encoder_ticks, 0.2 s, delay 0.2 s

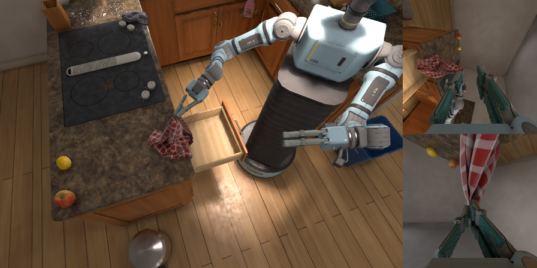R joints 14 52 110 15 -49 23, 549 -454 1212, 95 -24 -21, 18 95 -26, 3. L joints 61 -9 85 54 -88 -112, 554 -45 1353, 39 -89 -24, 23 -16 96, 30. Torso joints 472. Camera 923 -159 1970, -39 -20 -90, -45 89 0
2209,2635,3299,2219,1493,2308,3,2744,1948,3016,2659,1043,775,30,472

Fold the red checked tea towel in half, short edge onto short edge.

2305,2715,3270,2471,1524,2237,0,2745,1948,3016,2659,1043,775,30,472
